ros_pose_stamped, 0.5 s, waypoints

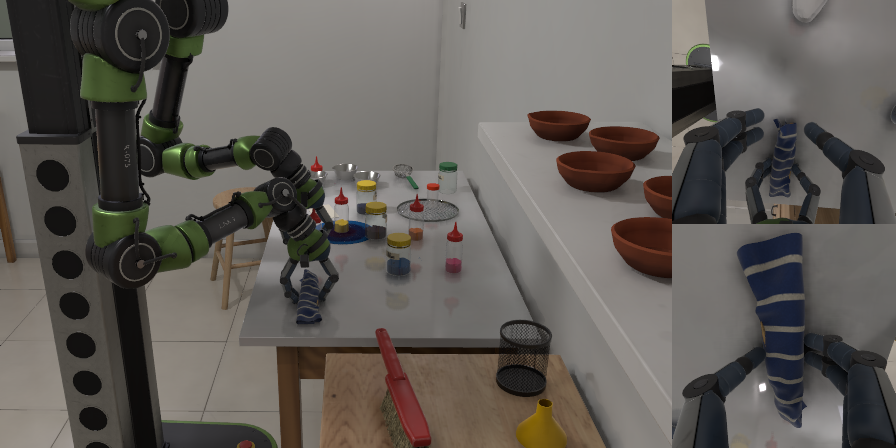R 344 10 17, -2 0 -100, -100 -8 2, 41, tips 0 -29 144, 12 30 146, -12 30 146. L 325 144 85, 0 0 -100, 100 8 0, 44, tips 0 31 145, 12 -30 147, -12 -30 147. Base. Camera 507 -1347 728, -7 93 -37, 100 7 -1
right_pose: {position: {x: 0.3445, y: 0.0097, z: 0.0174}, orientation: {x: 0.735, y: -0.678, z: -0.006, w: 0.008}}
right_gripper: {position: 0.0415}
right_thumb: {thumb_x: 0.0000, thumb_y: -0.0287, thumb_z: 0.1439}
right_index: {index_x: 0.0115, index_y: 0.0299, index_z: 0.1456}
right_middle: {middle_x: -0.0115, middle_y: 0.0299, middle_z: 0.1459}
left_pose: {position: {x: 0.3247, y: 0.1440, z: 0.0848}, orientation: {x: 0.678, y: 0.735, z: 0.000, w: 0.000}}
left_gripper: {position: 0.0436}
left_thumb: {thumb_x: 0.0000, thumb_y: 0.0310, thumb_z: 0.1453}
left_index: {index_x: 0.0115, index_y: -0.0297, index_z: 0.1466}
left_middle: {middle_x: -0.0115, middle_y: -0.0297, middle_z: 0.1466}
base: {forward: 0.0000, left: 0.0000, turn_left: 0.000}

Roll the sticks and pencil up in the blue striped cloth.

right_pose: {position: {x: 0.3447, y: 0.0094, z: 0.0174}, orientation: {x: 0.735, y: -0.678, z: -0.006, w: 0.008}}
right_gripper: {position: 0.0387}
right_thumb: {thumb_x: 0.0000, thumb_y: -0.0276, thumb_z: 0.1459}
right_index: {index_x: 0.0115, index_y: 0.0264, index_z: 0.1470}
right_middle: {middle_x: -0.0115, middle_y: 0.0263, middle_z: 0.1472}
left_pose: {position: {x: 0.3242, y: 0.1432, z: 0.0845}, orientation: {x: 0.677, y: 0.736, z: 0.003, w: 0.004}}
left_gripper: {position: 0.0437}
left_thumb: {thumb_x: 0.0000, thumb_y: 0.0308, thumb_z: 0.1453}
left_index: {index_x: 0.0115, index_y: -0.0304, index_z: 0.1466}
left_middle: {middle_x: -0.0115, middle_y: -0.0299, middle_z: 0.1466}
base: {forward: 0.0000, left: -0.0001, turn_left: 0.000}
